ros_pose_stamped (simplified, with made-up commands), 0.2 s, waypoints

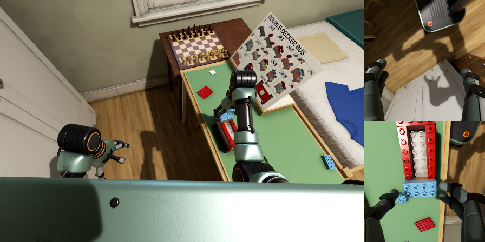R 497 -194 147, -1 1 -100, -32 95 1, 71, tips 0 -55 145, 12 34 147, -12 34 147. L 258 258 196, 0 0 -100, -93 36 0, 126, tips 0 75 145, 12 -74 147, -12 -74 147. Base. Camera 116 2 816, 46 1 -89, 2 -100 0
right_pose: {position: {x: 0.4969, y: -0.1941, z: 0.1472}, orientation: {x: 0.163, y: -0.987, z: -0.004, w: 0.003}}
right_gripper: {position: 0.0714}
right_thumb: {thumb_x: 0.0000, thumb_y: -0.0546, thumb_z: 0.1454}
right_index: {index_x: 0.0115, index_y: 0.0339, index_z: 0.1466}
right_middle: {middle_x: -0.0115, middle_y: 0.0340, middle_z: 0.1467}
left_pose: {position: {x: 0.2583, y: 0.2576, z: 0.1964}, orientation: {x: 0.565, y: -0.825, z: -0.002, w: 0.001}}
left_gripper: {position: 0.1261}
left_thumb: {thumb_x: 0.0000, thumb_y: 0.0751, thumb_z: 0.1455}
left_index: {index_x: 0.0115, index_y: -0.0740, index_z: 0.1466}
left_middle: {middle_x: -0.0115, middle_y: -0.0740, middle_z: 0.1466}
base: {forward: 0.0000, left: 0.0000, turn_left: 0.000}

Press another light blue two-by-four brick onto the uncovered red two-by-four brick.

right_pose: {position: {x: 0.4830, y: -0.2340, z: 0.1674}, orientation: {x: 0.151, y: -0.988, z: -0.003, w: 0.005}}
right_gripper: {position: 0.0831}
right_thumb: {thumb_x: 0.0000, thumb_y: -0.0529, thumb_z: 0.1454}
right_index: {index_x: 0.0115, index_y: 0.0461, index_z: 0.1465}
right_middle: {middle_x: -0.0115, middle_y: 0.0463, middle_z: 0.1466}
left_pose: {position: {x: 0.2585, y: 0.2576, z: 0.1961}, orientation: {x: 0.565, y: -0.825, z: -0.001, w: 0.001}}
